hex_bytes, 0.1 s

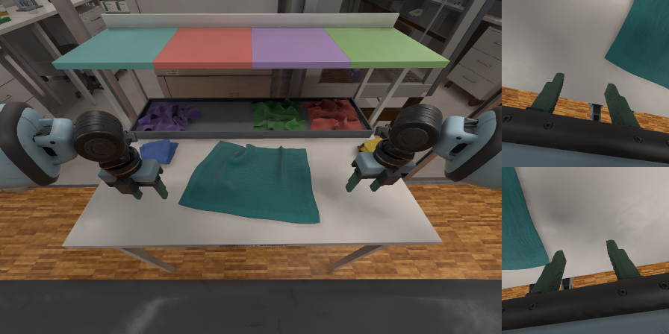R 312 429 270, 0 100 0, 100 0 3, 60. L -271 427 245, 0 100 0, 100 0 1, 60. Base. Head 0 52. Camera 1332, 0 78 62, 100 0 0

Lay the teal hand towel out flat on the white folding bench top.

7F48038028027FB81374C8037EB7FC800800800742800800800800800
